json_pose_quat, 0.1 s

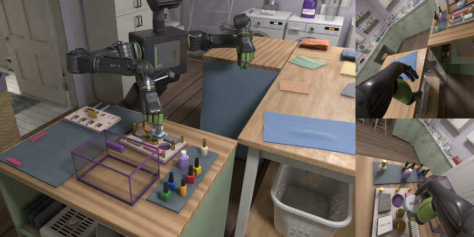R 529 -336 111, -1 0 -100, 96 -28 -1, 29, tips 14 17 124, 15 77 126, 7 45 63, -10 43 56, -22 42 51. L 400 249 204, 1 0 -100, -91 42 -1, 32, tips 15 -23 124, 24 -70 125, 7 -70 125, -10 -41 66, -21 -39 60. Base. Camera 1352 -825 698, -70 50 -50, 58 82 1
{"right": {"position": [0.529, -0.336, 0.111], "rotation": [0.004, -0.799, -0.601, 0.004], "gripper": 0.029, "thumb": [0.014, 0.017, 0.124], "index": [0.015, 0.077, 0.126], "middle": [0.007, 0.045, 0.063], "ring": [-0.010, 0.043, 0.056], "little": [-0.022, 0.042, 0.051]}, "left": {"position": [0.400, 0.249, 0.204], "rotation": [0.003, -0.538, 0.843, -0.002], "gripper": 0.032, "thumb": [0.015, -0.023, 0.124], "index": [0.024, -0.070, 0.125], "middle": [0.007, -0.070, 0.125], "ring": [-0.010, -0.041, 0.066], "little": [-0.021, -0.039, 0.060]}, "base": [0.000, 0.000, 0.000]}

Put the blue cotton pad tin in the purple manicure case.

{"right": {"position": [0.549, -0.321, 0.088], "rotation": [0.005, -0.795, -0.606, 0.002], "gripper": 0.014, "thumb": [0.015, 0.038, 0.120], "index": [0.017, 0.056, 0.122], "ring": [-0.011, 0.042, 0.056]}, "left": {"position": [0.400, 0.250, 0.204], "rotation": [0.002, -0.537, 0.843, -0.003]}}
